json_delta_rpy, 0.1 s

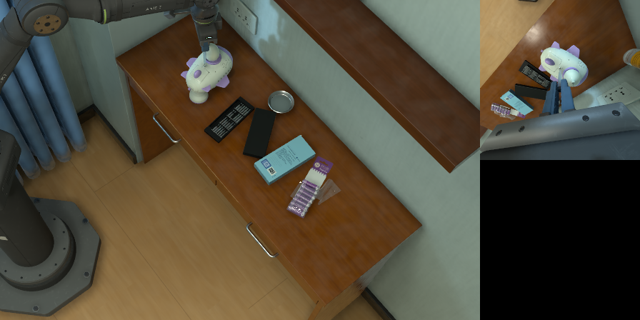R 369 -599 225, 0 0 -100, 94 33 0, 7. Camera -712 -754 1701, 45 1 -89, 11 -99 4

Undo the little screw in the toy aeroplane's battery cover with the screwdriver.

{"arm": {"position": {"x": 0.0, "y": 0.0, "z": 2.0}, "rotation": {"roll": 0.0, "pitch": 0.0, "yaw": -1.9}, "grip": 0.00}}
